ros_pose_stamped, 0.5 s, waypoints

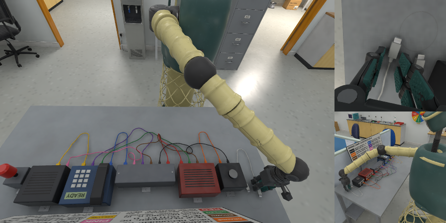R 850 259 844, 0 0 -100, -11 -99 0, 29. Base. Camera 1024 -234 1593, -64 7 -77, 3 100 6
pose: {position: {x: 0.8504, y: 0.2587, z: 0.8437}, orientation: {x: -0.999, y: 0.053, z: 0.002, w: 0.001}}
gripper: {position: 0.0292}
base: {forward: 0.0000, left: 0.0000, turn_left: 0.000}

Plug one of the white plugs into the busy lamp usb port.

pose: {position: {x: 0.8504, y: 0.2587, z: 0.8377}, orientation: {x: -0.999, y: 0.045, z: 0.000, w: 0.001}}
gripper: {position: 0.0003}
base: {forward: 0.0002, left: 0.0000, turn_left: 0.001}
